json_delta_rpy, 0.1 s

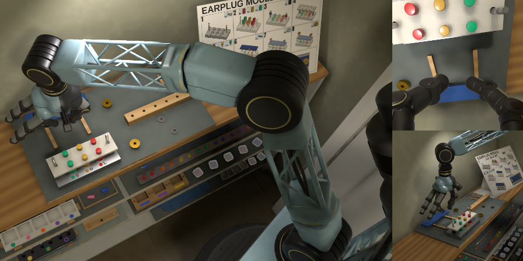R 750 231 115, 10 -3 -99, 46 89 2, 24, tips 0 -25 176, 30 124 157, 0 22 178, -30 125 157. Camera 187 508 1108, 25 -44 -86, -74 -66 12

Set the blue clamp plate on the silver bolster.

{"arm": {"position": {"x": 6.4, "y": -5.0, "z": -4.3}, "rotation": {"roll": 0.1, "pitch": 0.1, "yaw": 2.7}}}
